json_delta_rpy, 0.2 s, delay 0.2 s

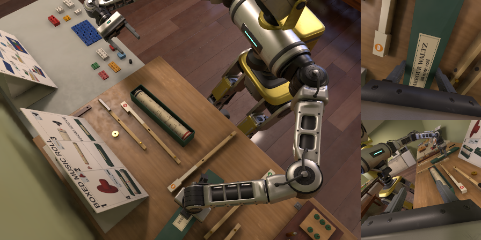R 453 -276 984, -35 91 -20, 92 30 -25, 76. L 492 364 812, 0 0 -100, -44 90 0, 71. Base. Camera 622 478 1805, -22 -40 -89, -90 43 3

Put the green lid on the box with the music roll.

{"left": {"position": {"x": 1.1, "y": -24.8, "z": 30.1}, "rotation": {"roll": 0.0, "pitch": 0.1, "yaw": 5.7}, "grip": 0.56}}
